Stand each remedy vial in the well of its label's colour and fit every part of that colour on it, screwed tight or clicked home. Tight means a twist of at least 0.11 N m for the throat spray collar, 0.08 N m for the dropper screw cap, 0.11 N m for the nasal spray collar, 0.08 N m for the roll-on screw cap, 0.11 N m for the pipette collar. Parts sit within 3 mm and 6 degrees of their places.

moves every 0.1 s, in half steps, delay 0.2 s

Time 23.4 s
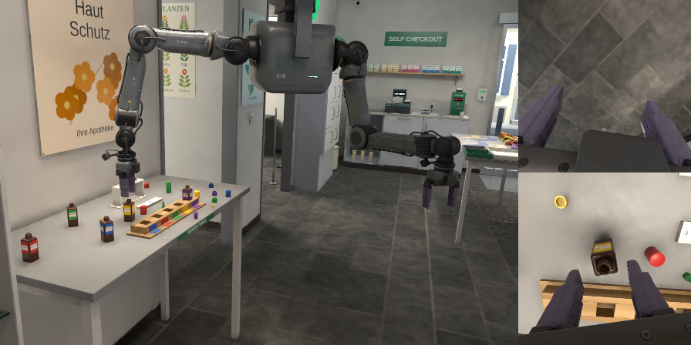C514 R377621638500600500508500600052e394477645 L663614605500600500403500475094e609565678

R500518500
R502532501
R502544501
R502546501
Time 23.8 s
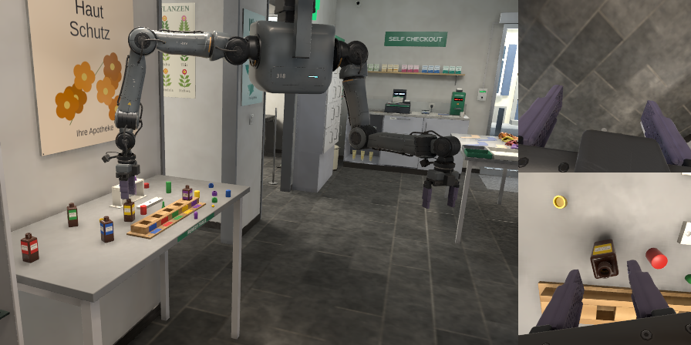C514 R377625637500600500508500600052e394481645 L663614605500600500403500475094e609565678

R500540500
R499526498
R501516498
hold
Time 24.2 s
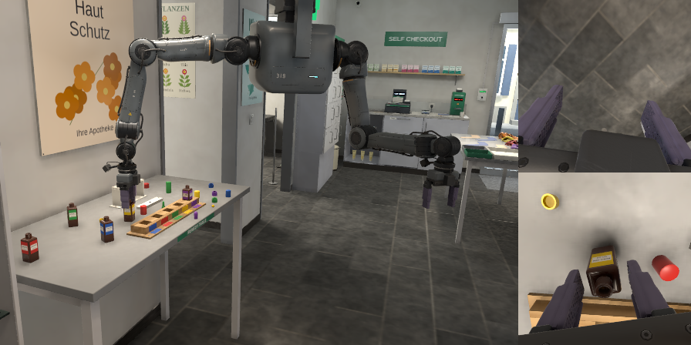C514 R377633637500600500508500600052e394489646 L663614605500600500403500475094e609565678

hold
R500500500500500500460
R500500500500500500460
R500500500500500500460
R500500500500500500460
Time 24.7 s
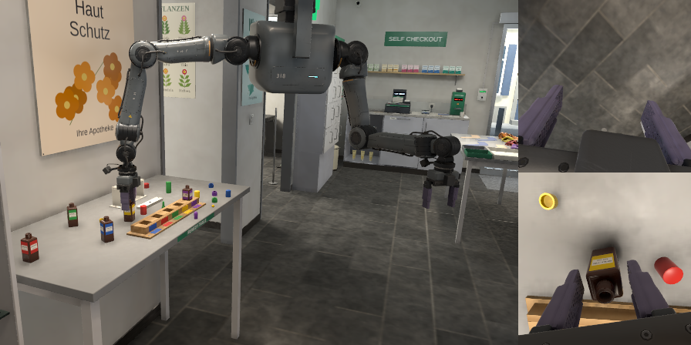C514 R377635637500600500508500600052e394491646 L663614605500600500403500475094e609565678

R500500500500500500466
hold
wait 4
R505492504
R514482510
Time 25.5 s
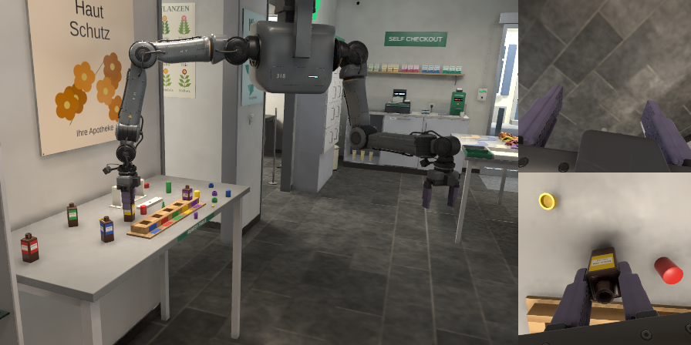C514 R377635637500600500508500600033e394491646 L663614605500600500403500475094e609565678

R527474520500504500500
R546470534500508500500
R564468545500512500500
R574468553501516498500
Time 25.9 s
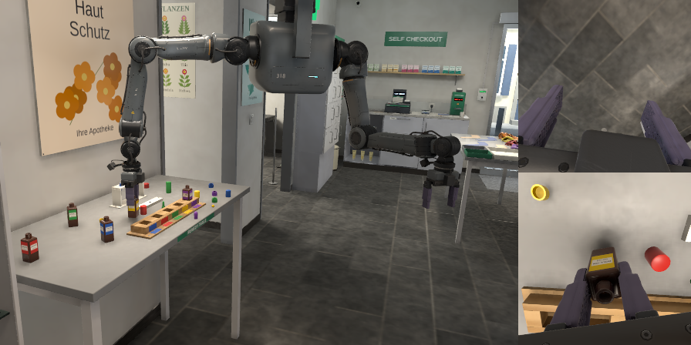C514 R384630642500600500511500599033e394485646 L663614605500600500403500475094e609565678

R578472554501518498500
R580476556500518500500
R581482557500516500500
R580488556500516500500
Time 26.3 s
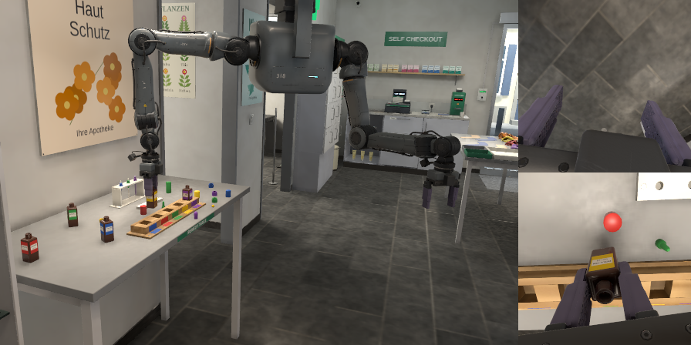C514 R399624652500600500522500597033e394479646 L663614605500600500403500475094e609565678

R573494550501514498500
R562500545501510498500
R539508530
R521512514
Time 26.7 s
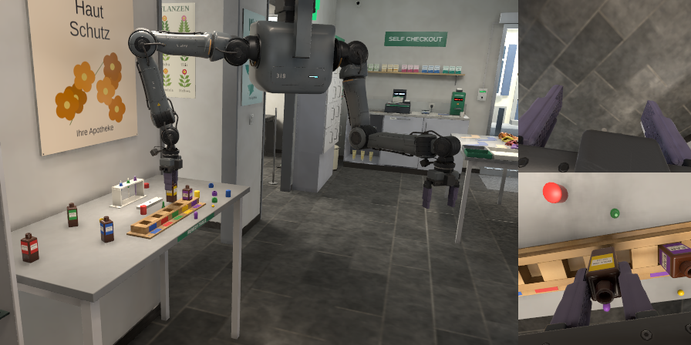C514 R415622664500600500533500594033e394480646 L663614605500600500403500475094e609565678

R509508505
hold
hold
hold
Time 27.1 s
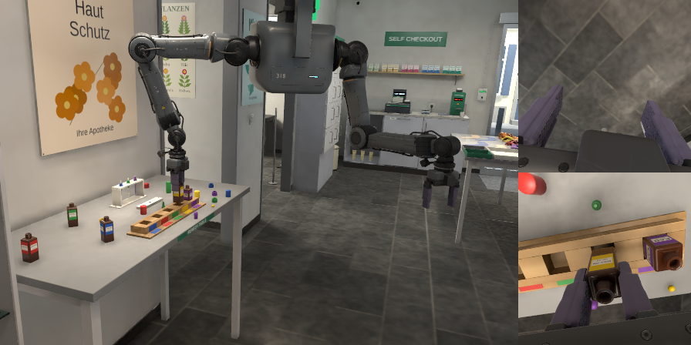C514 R420624667500600500534500594033e393485647 L663614605500600500403500475094e609565678

R498502499
R498504499
R500506500
R500508500
R500516500
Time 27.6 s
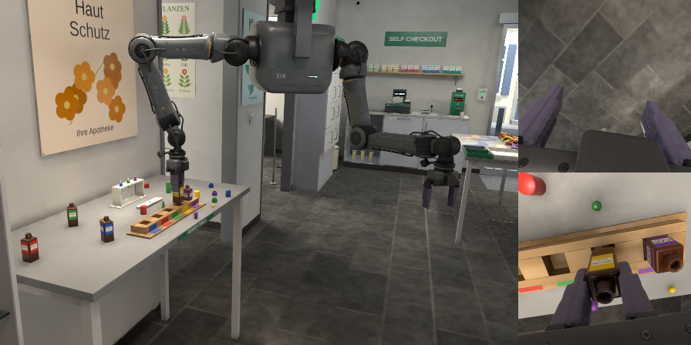C514 R420624667500600500534500594033e393485647 L663614605500600500403500475094e609565678

R500524500
R502528501
R500528500
R500522500
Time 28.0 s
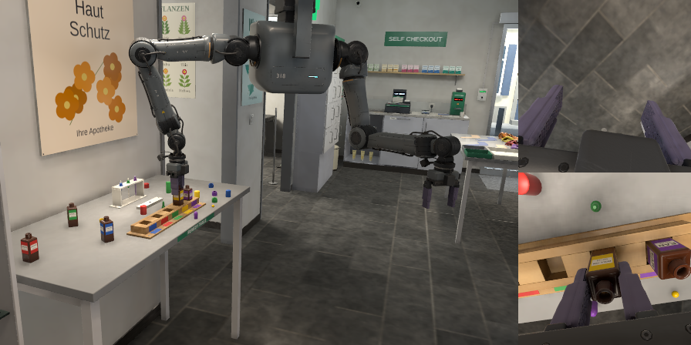C514 R420629667500600500534500594033e393488648 L663614605500600500403500475094e609565678

R500516500500500500514
hold
hold
hold
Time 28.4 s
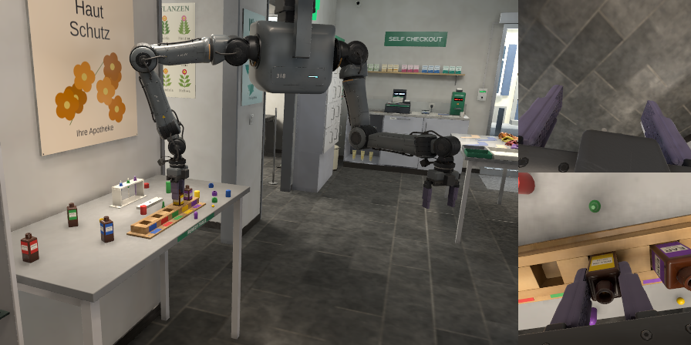C514 R420633667501600500534500594033e393493648 L663614605500600500403500475094e609565678

hold
hold
hold
hold
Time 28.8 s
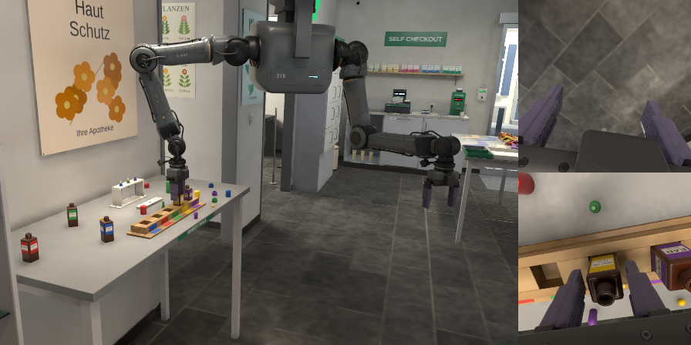C514 R420633667500600500534500594047e394494648 L663614605500600500403500475094e609565678

R500488500500500500504
R500474500
R497458497
R495448490500502500500
R480456467500504500500
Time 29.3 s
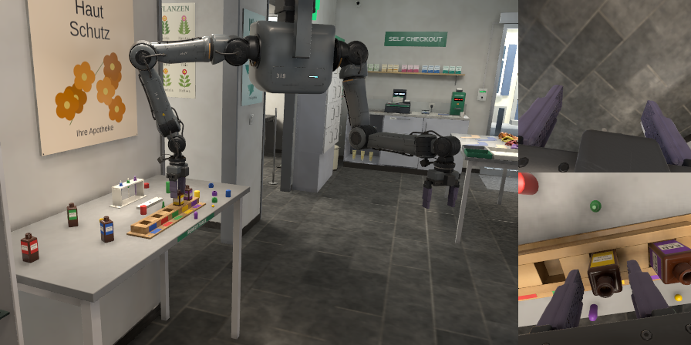C514 R420628667500600500534500594051e393488647 L663614605500600500403500475094e609565678

R467470443500506500500
R456484423500512500500
R449492410500516500500
R448496406500518500500
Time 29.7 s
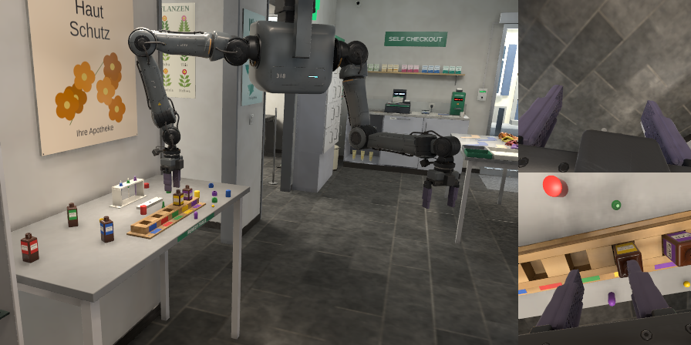C514 R414621658500600500538500593051e394479646 L663614605500600500403500475094e609565678

R446496407500518500500
R446496407500518500500
R446498407500518500500
R447498408500518500500
